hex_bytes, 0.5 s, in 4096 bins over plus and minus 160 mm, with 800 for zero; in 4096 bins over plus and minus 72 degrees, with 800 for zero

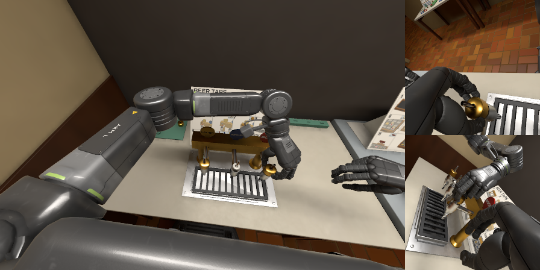R 410 402 128, -36 91 18, -82 -40 41, 26, tips 15 26 124, 24 67 126, 7 68 126, -10 40 66, -21 39 60. L 223 425 180, -1 100 0, -55 0 84, 30, tips 15 -24 124, 24 -68 126, 6 -69 125, -10 -43 56, -22 -42 51. Base. Head 7 52. Camera 624, 0 80 60, 100 1 0

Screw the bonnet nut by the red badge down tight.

800800800800800800B9A80080080080080080080080080080080080080080080080780D7F680080080095D80A8C581D80C75C81280076C8198027FE812800800800800800800800800
